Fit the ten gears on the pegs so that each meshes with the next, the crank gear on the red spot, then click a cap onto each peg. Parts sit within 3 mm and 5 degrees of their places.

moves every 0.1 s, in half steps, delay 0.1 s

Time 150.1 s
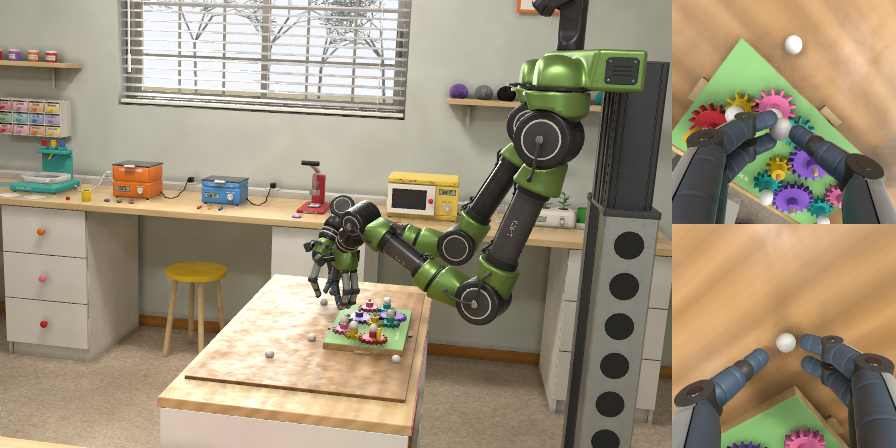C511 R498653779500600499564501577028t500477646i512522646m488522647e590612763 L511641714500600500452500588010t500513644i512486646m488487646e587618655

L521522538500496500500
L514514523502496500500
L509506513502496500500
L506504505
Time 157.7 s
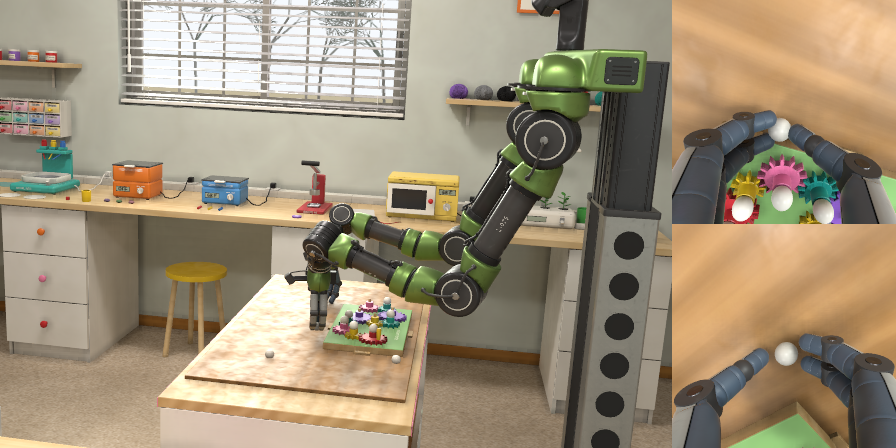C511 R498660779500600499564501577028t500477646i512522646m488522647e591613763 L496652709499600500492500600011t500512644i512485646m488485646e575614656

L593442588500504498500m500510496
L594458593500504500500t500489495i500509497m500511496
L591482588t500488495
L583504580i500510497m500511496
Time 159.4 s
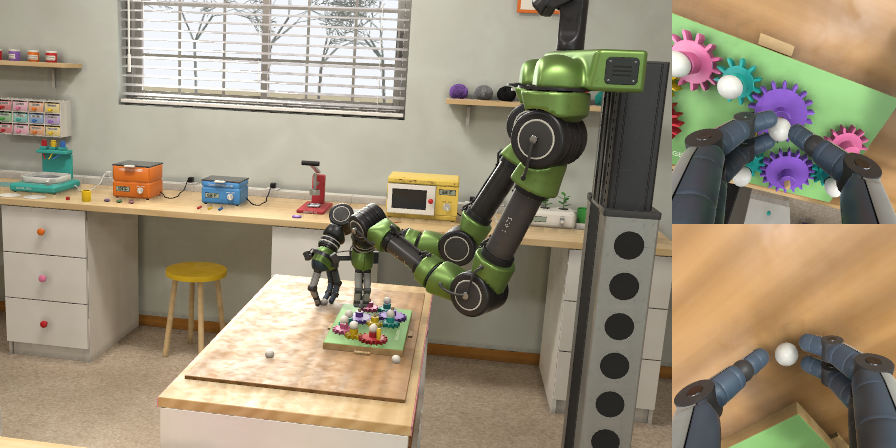C511 R498660779500600499564501577028t500477646i512522646m488522647e591613763 L522646735500600500493500600010t500512644i512485646m488485646e585616662

L502514500
L502516498
L502516498
L502516498
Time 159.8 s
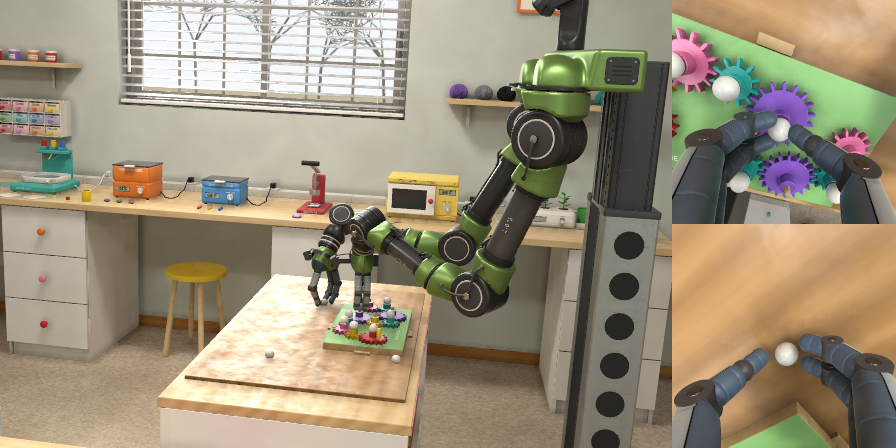C511 R498660779500600499564501577028t500477646i512522646m488522647e591613763 L522649735500600500493500600010t500512644i512485646m488485646e586616662

L502514500t500487494i500512495
hold
L502510498t500485493i500511496m500512496
L502500498
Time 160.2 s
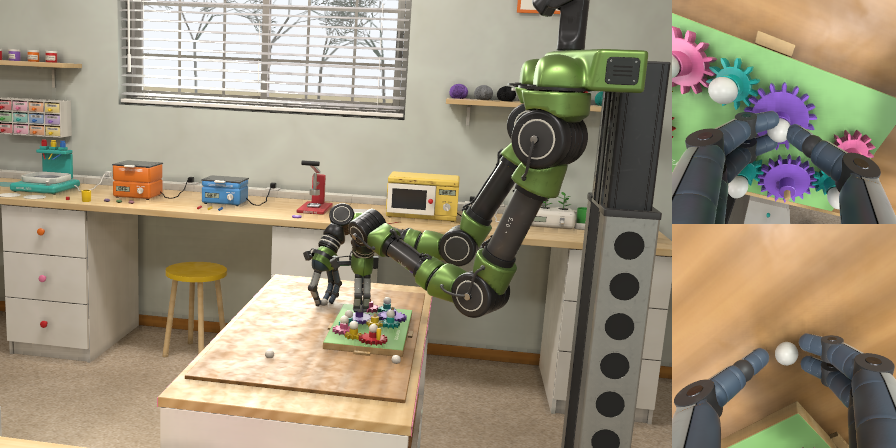C511 R498660779500600499564501577028t500477646i512522646m488522647e591613763 L522650735500600500493500600006t500510643i512487645m488487645e586616662

L502494498
hold
hold
L502496498
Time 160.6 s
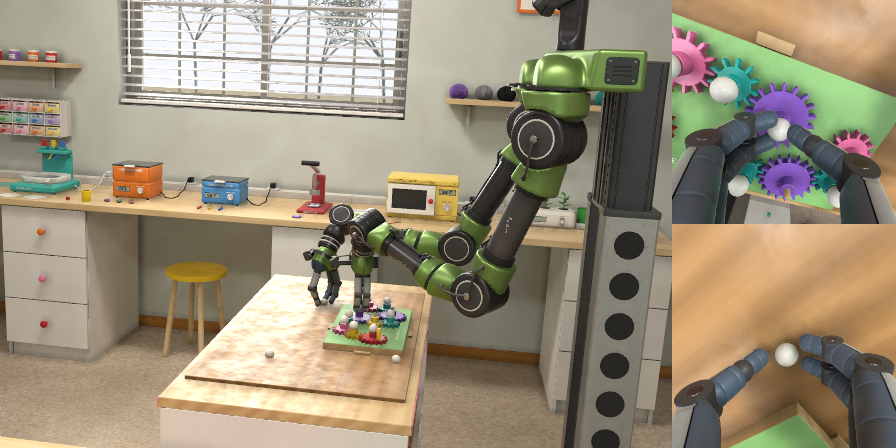C511 R498660779500600499564501577028t500477646i512522646m488522647e591613763 L522649735500600500493500600008t500511644i512486646m488486646e586616662

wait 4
L502496498
L502496496
hold
hold
Rt500505500i500497501m500496500 Lt500489496i500508497m500509497
R502500498502500500500t500506500i500496501m500495500 L502498498t500496499i500503499m500503499
Rt500506500i500495500m500495500 Lt500501500i500499500m500499500
Rt500506500i500494500m500495500 Lt500501499i500498500m500498500
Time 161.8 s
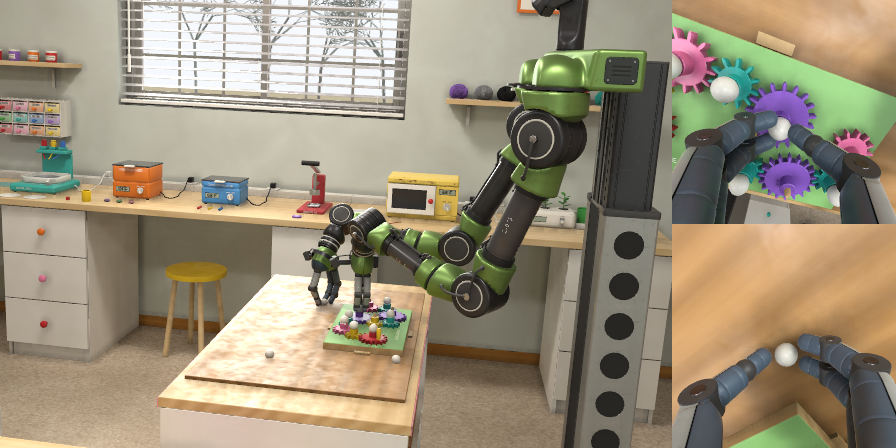C511 R498660779500600499564501577024t500480646i512521647m488521647e591613763 L522649735500600500493500600009t500512644i512486646m488486646e586616662

Rt500506500i500494500m500495500 L502492498t500502499i500497500m500496500
R502498498t500501500i500494500m500499500 L500484496t500503500i500496500m500496500
R509494493t500504499i500497499m500497499 L493474489t500508500i500493500m500494500
R519486488t500510496i500493497m500492497 L484466478t500507501i500495500m500496500
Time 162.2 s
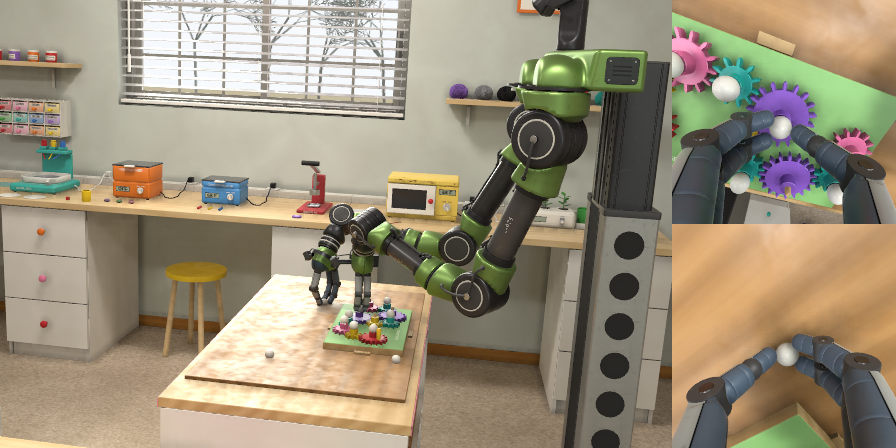C511 R498660779500600500564500577014t500485646i512515648m488517647e591613763 L523648735500600500493500600016t500515644i512482646m488482646e586616662

R537474473t500517492i500489495m500487495 L465468459t500505501i500498501
R554462461t500513494i500492497m500489496 L449474439
R573450446i500492497m500488496 L429484417500498500500t500502500
R588444437t500512495i500491497m500487495 L416492400500496500500t500501500
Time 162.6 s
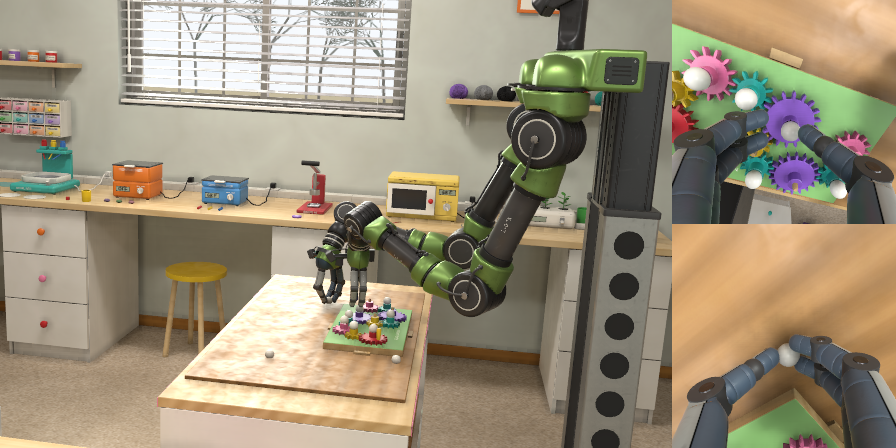C511 R501658777500600500564500577010t500487645i512513646m488516647e595615761 L519644732500600500493500600027t500522645i512478646m488478646e584616662

R596446432t500514494i500490496m500486495 L407496391500494500500
R599452430t500515493i500489495m500484494 L404498387
R594464434t500516493 L402498387500496500500
R586476439498498498500i500489496 L402500387
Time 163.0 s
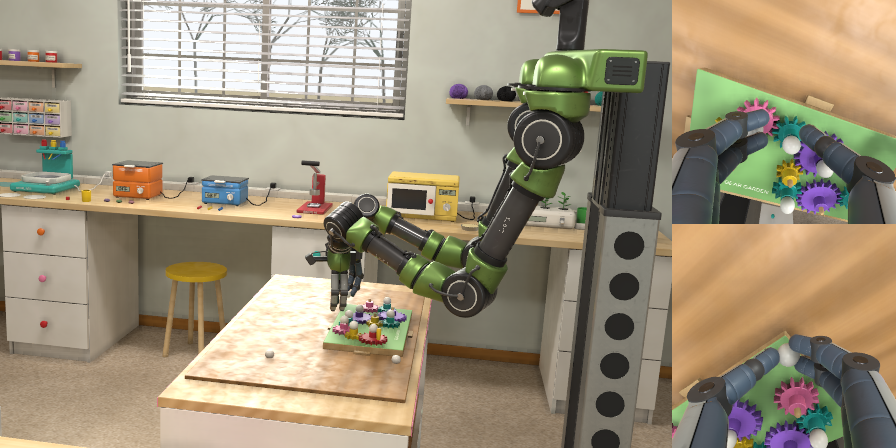C511 R516649766499600501564500577010t500488645i512513646m488516647e607619756 L505643716500600501491499600027t500523645i512478647m488478646e578615658

R569486452 L402502387
R554492463 L402510387498498500500
R534496475 L402518387
R523498484500500500500 L403528389
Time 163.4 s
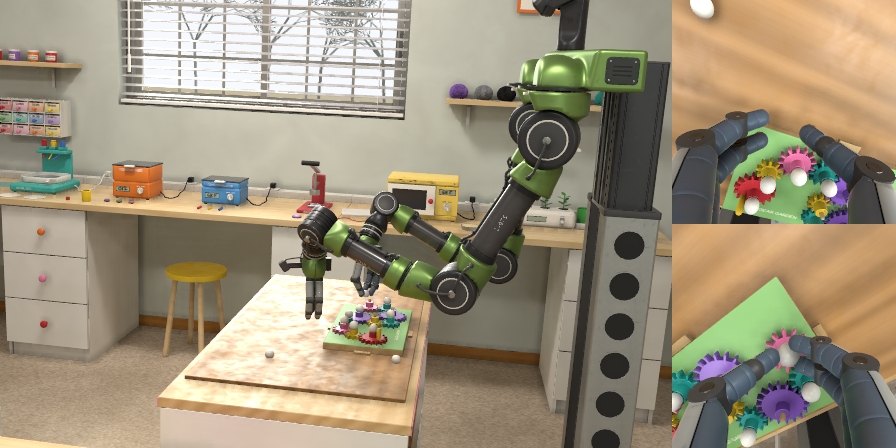C511 R527646758500600500564500577009t500488645i512513646m488516647e617621752 L490644699500600501490499599027t500523645i512478647m488478646e570612654

L411536396
L420540405500502502500
L434536424
L451530441500504502500
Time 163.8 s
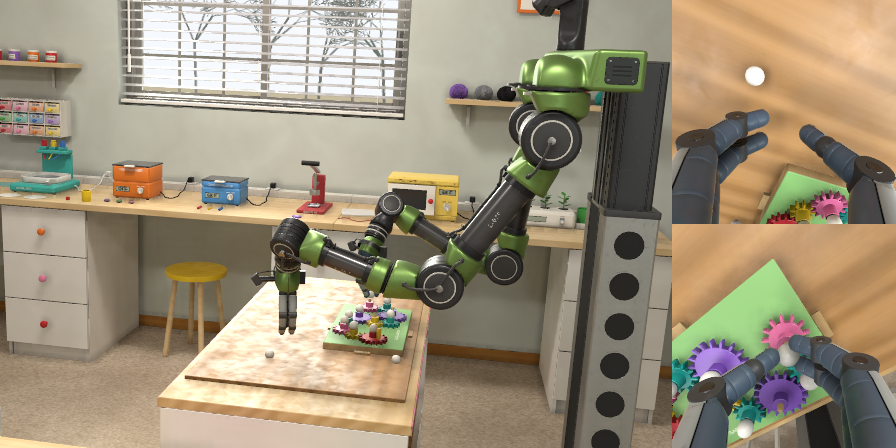C511 R530646756500600500564500577009t500488645i512513646m488516647e620621752 L475649683501600500489500599027t500523645i512478647m488478646e561608650

L467520461500504502500
L480512476500506502500
L491506487
L497502494
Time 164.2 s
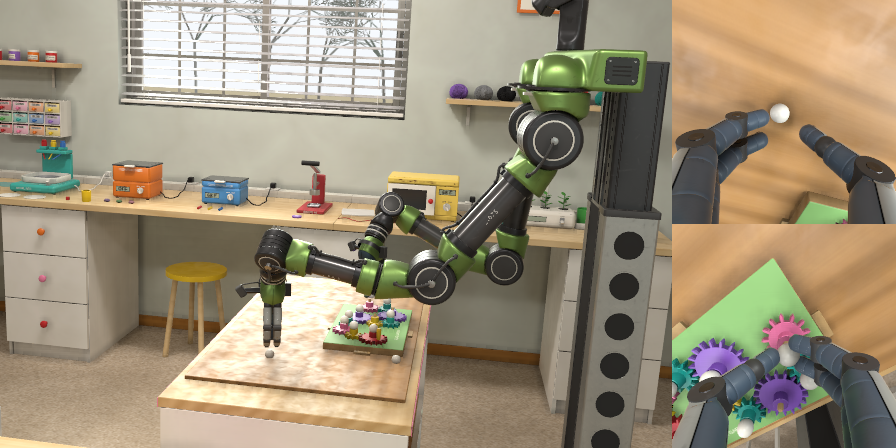C511 R530646756500600500564500577009t500488645i512513646m488516647e620621751 L469653675500600500492500600027t500523645i512478647m488478646e556604647

Rm500483493
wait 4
L502500502
hold
hold
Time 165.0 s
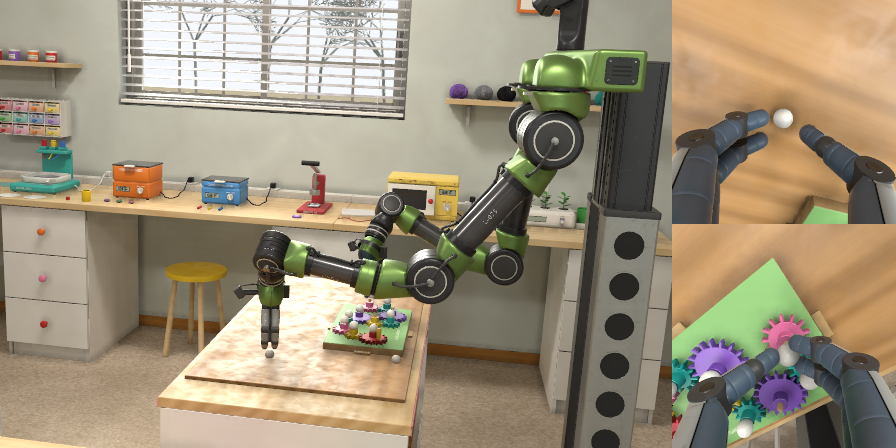C511 R530646756500600500564500577009t500488645i512513646m488516647e620621752 L468653674500600500493500600027t500523645i512478647m488478646e555604647

L502498500
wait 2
R500504498 L502502500
R498508498 L502508500
R498514498 L502516500
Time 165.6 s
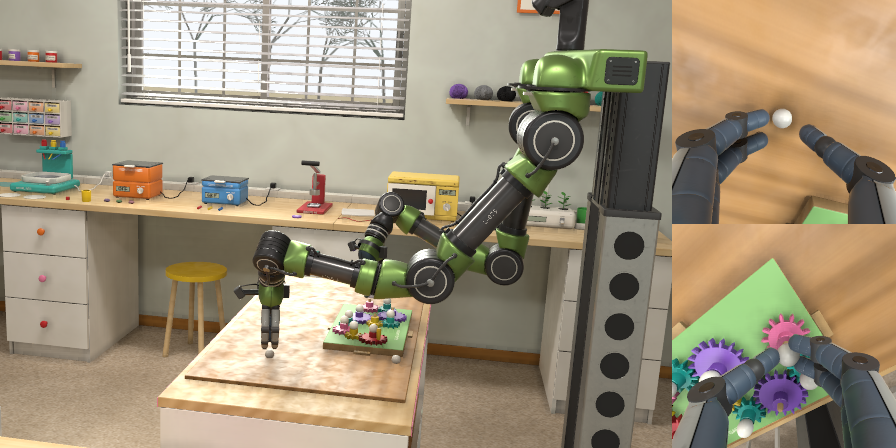C511 R530646756500600500564500577009t500488645i512513646m488516647e620621752 L468653675500600500493500600027t500523645i512478647m488478646e555604647

R500514500 L502524500
R502516500 L502526500
R502516500 L504526500
R502516498 L502520500
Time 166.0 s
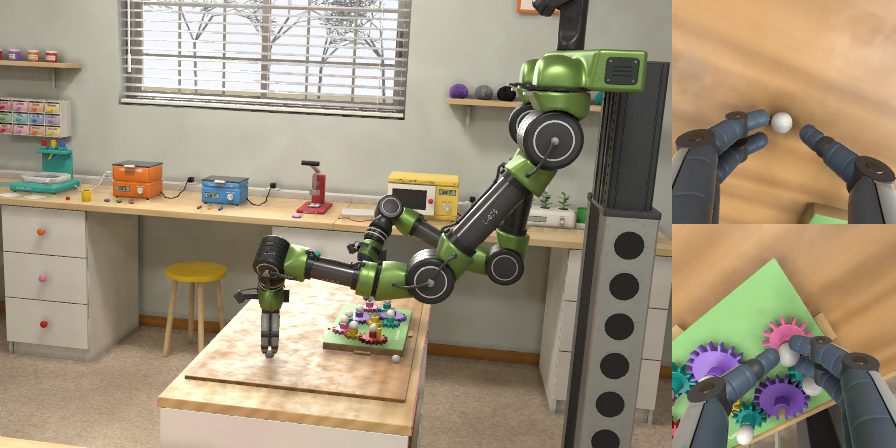C511 R529648756500600500564500577009t500488645i512513646m488516647e620621751 L468657675500600500493500600027t500523645i512478647m488478646e555604647

R502514498t500513494i500490496m500484493 L502514498
Rt500515494i500489496m500483493
hold
R502502500i500492497 L500500500
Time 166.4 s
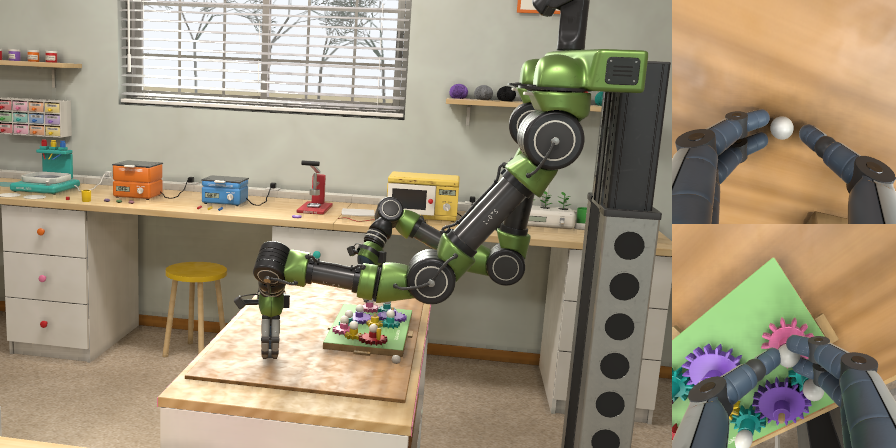C511 R529650756500600500564500577006t500489644i512511645m488515646e621621751 L468659675500600500493500600027t500523645i512478647m488478646e555604647

R502496500
R502496498
R502496498
hold
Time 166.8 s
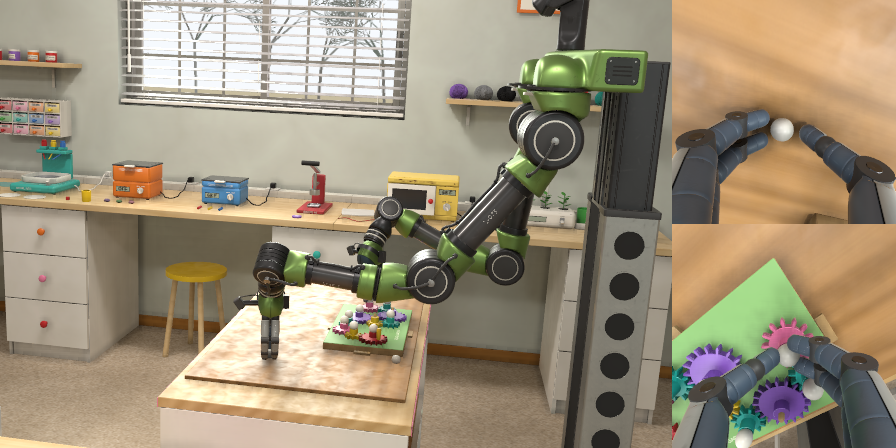C511 R529649756500600500564500577008t500488645i512512646m488515646e620622751 L468660675500600500493500600027t500523645i512478647m488478646e555604647

hold
Rt500511495i500493497m500487495 L504500500t500496500i500505499m500503500
R502500498t500504498i500498499m500495498 Lm500504500
Rt500499500i500501500m500501500 L502502500t500496500i500505500m500504500
R502500500t500498500i500502500m500502500 Lt500496500i500504500m500504500
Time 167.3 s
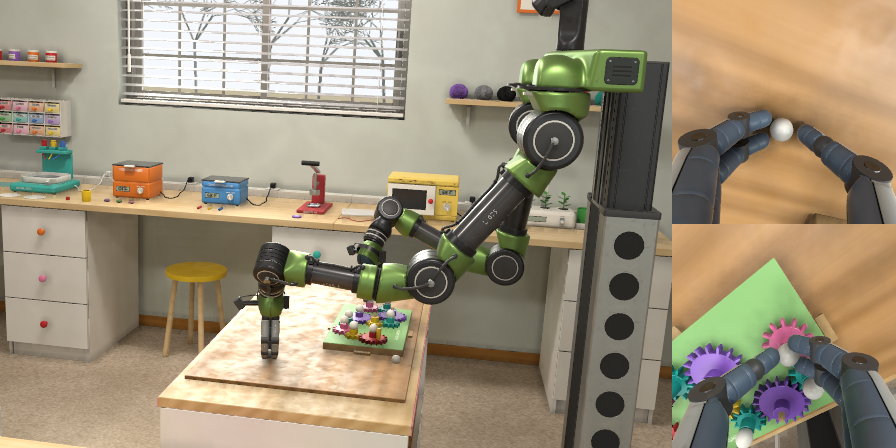C511 R529649756500600500564500577009t500488645i512512646m488516646e620622751 L468660675500600500493500600022t500520645i512481646m488480646e556604647

R501494508500502500500t500497500i500503500m500503500 Lt500496500i500504500m500504500
R498484518500504500500t500496500i500504500m500504500 L502496500t500496500i500505500m500504500
R493468538500510500500t500491500i500508500m500507500 L510490505500498500500t500501500i500505500m500504500
R487454559500514500500t500492500m500504500 L521480514t500497499i500502499m500502499
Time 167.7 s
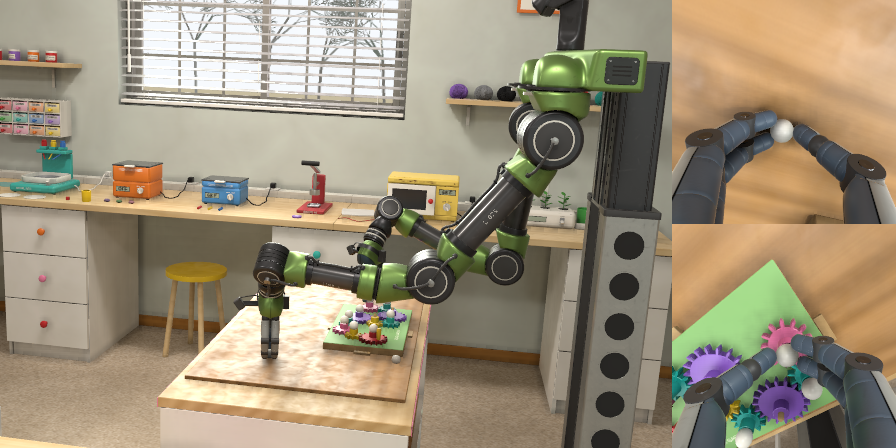C511 R529649757500600500564500577016t500484645i512515646m488520647e620621751 L468660675500600500493500600015t500517646i512485647m488484646e555604647

R483440581500520500500t500495500m500501500 L540464528500496500500t500490496i500506497m500506497
R480430595500524500500m500498500 L558450543t500483493i500509496m500510496
R481432597500524500500 L577436559t500484493i500510496m500511496
R482442589500520500500m500499500 L590426572i500511495m500512495
